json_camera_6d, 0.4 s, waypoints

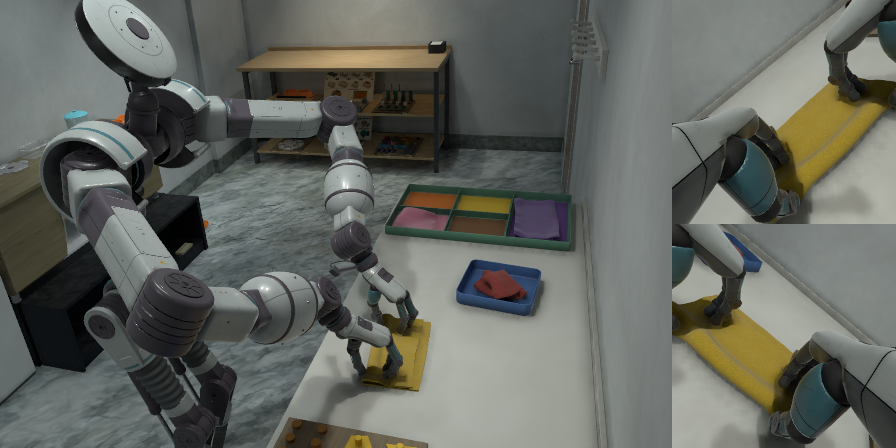R 92 354 1497, 8 89 45, 99 -4 -10, 38, tips 22 30 153, 29 88 155, 6 89 154. L 148 269 1656, 8 89 45, -87 -16 46, 41, tips 21 -26 153, 30 -88 155, 6 -88 154. Base. Camera 1024, -7 -89 -45
{"right": {"position": [0.092, 0.354, 1.497], "rotation": [0.077, -0.456, 0.887, 0.994, -0.035, -0.104], "gripper": 0.038, "thumb": [0.022, 0.030, 0.153], "index": [0.029, 0.088, 0.155], "middle": [0.006, 0.089, 0.154]}, "left": {"position": [0.148, 0.269, 1.656], "rotation": [-0.479, 0.433, -0.764, -0.874, -0.156, 0.460], "gripper": 0.041, "thumb": [0.021, -0.026, 0.153], "index": [0.030, -0.088, 0.155], "middle": [0.006, -0.088, 0.154]}, "base": [0.000, 0.000, 0.000]}

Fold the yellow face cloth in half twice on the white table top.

{"right": {"position": [0.096, 0.355, 1.497], "rotation": [0.076, -0.456, 0.887, 0.994, -0.034, -0.103], "gripper": 0.040, "thumb": [0.022, 0.028, 0.153], "index": [0.030, 0.089, 0.155], "middle": [0.006, 0.089, 0.155]}, "left": {"position": [0.151, 0.272, 1.655], "rotation": [-0.479, 0.432, -0.764, -0.874, -0.157, 0.460], "gripper": 0.047, "thumb": [0.022, -0.029, 0.153], "index": [0.030, -0.093, 0.155], "middle": [0.006, -0.093, 0.154]}, "base": [0.000, 0.000, 0.000]}
